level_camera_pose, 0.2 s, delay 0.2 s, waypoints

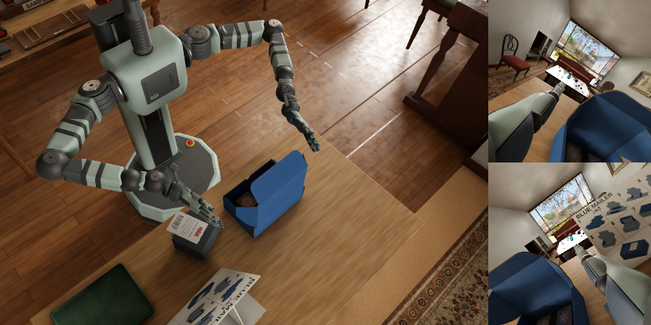R -64 1051 549, 94 15 31, 30 12 -95, 25, tips 47 87 62, 22 121 82, 3 129 86, -15 122 82. L 177 1050 761, -42 15 -90, -91 -12 40, 26, tips 47 -87 62, 22 -121 81, 3 -129 86, -14 -119 85. Base. Camera 2017, 1 84 54, 100 -1 0
R484763387594515531530512405025t500500500i500500500m500500500r500500500 L544762440458515410409488540026t500500500i500500500m500500500r500500500 B500500500

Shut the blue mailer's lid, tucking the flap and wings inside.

R484763385593520532531508405025m500501499 L546762441458520412409492541025i500499499m500501501r499498497
